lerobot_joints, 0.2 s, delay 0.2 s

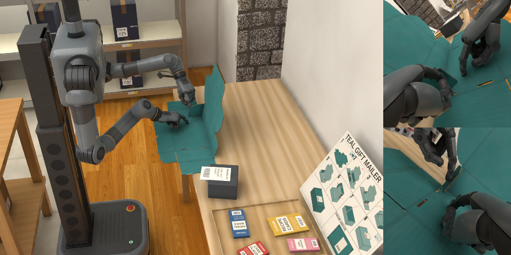R joints -3 14 -61 102 -40 -58 65, 413 55 795, 23 7 -97, 96 17 24, 0, tips 35 77 95, 30 110 120, 6 40 65, -13 38 59. L joints -2 25 -5 112 63 -75 -52, 481 186 839, 8 -18 -98, -41 89 -20, 0, tips 35 -77 94, 29 -109 121, 6 -40 65, -13 -37 59. Torso joints 700. Base. Camera 319 -1680 2021, 8 81 -57, 99 -12 -3
{"right_j1.pos": -3.4, "right_j2.pos": 14.0, "right_j3.pos": -61.2, "right_j4.pos": 101.9, "right_j5.pos": -40.1, "right_j6.pos": -58.2, "right_j7.pos": 65.0, "right_grip.pos": 0, "right_thumb_x.pos": 35.3, "right_thumb_y.pos": 76.9, "right_thumb_z.pos": 94.5, "right_index_x.pos": 29.6, "right_index_y.pos": 110.2, "right_index_z.pos": 119.8, "right_middle_x.pos": 5.6, "right_middle_y.pos": 40.2, "right_middle_z.pos": 64.7, "right_ring_x.pos": -13.0, "right_ring_y.pos": 37.6, "right_ring_z.pos": 59.3, "left_j1.pos": -1.9, "left_j2.pos": 24.7, "left_j3.pos": -5.3, "left_j4.pos": 111.6, "left_j5.pos": 63.3, "left_j6.pos": -74.9, "left_j7.pos": -51.9, "left_grip.pos": 0, "left_thumb_x.pos": 35.1, "left_thumb_y.pos": -76.9, "left_thumb_z.pos": 94.4, "left_index_x.pos": 29.5, "left_index_y.pos": -109.4, "left_index_z.pos": 120.6, "left_middle_x.pos": 5.6, "left_middle_y.pos": -40.0, "left_middle_z.pos": 64.9, "left_ring_x.pos": -13.0, "left_ring_y.pos": -37.4, "left_ring_z.pos": 59.1, "t1.pos": 700.1, "forward.pos": 0.0, "left.pos": 0.0, "turn_left.pos": 0.0}

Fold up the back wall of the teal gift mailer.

{"right_j1.pos": -3.1, "right_j2.pos": 13.6, "right_j3.pos": -61.1, "right_j4.pos": 101.2, "right_j5.pos": -38.2, "right_j6.pos": -59.0, "right_j7.pos": 63.7, "right_grip.pos": 0, "right_thumb_x.pos": 35.3, "right_thumb_y.pos": 76.9, "right_thumb_z.pos": 94.6, "right_index_x.pos": 28.6, "right_index_y.pos": 99.7, "right_index_z.pos": 123.3, "right_middle_x.pos": 5.6, "right_middle_y.pos": 40.0, "right_middle_z.pos": 65.4, "right_ring_x.pos": -12.8, "right_ring_y.pos": 37.4, "right_ring_z.pos": 59.7, "left_j1.pos": 4.8, "left_j2.pos": 24.0, "left_j3.pos": -13.8, "left_j4.pos": 110.0, "left_j5.pos": 52.9, "left_j6.pos": -76.8, "left_j7.pos": -42.3, "left_grip.pos": 0, "left_thumb_x.pos": 35.1, "left_thumb_y.pos": -77.6, "left_thumb_z.pos": 94.6, "left_index_x.pos": 29.6, "left_index_y.pos": -110.7, "left_index_z.pos": 120.1, "left_middle_x.pos": 5.6, "left_middle_y.pos": -40.1, "left_middle_z.pos": 65.4, "left_ring_x.pos": -12.8, "left_ring_y.pos": -36.6, "left_ring_z.pos": 59.8, "t1.pos": 699.7, "forward.pos": -0.1, "left.pos": 0.0, "turn_left.pos": 0.0}
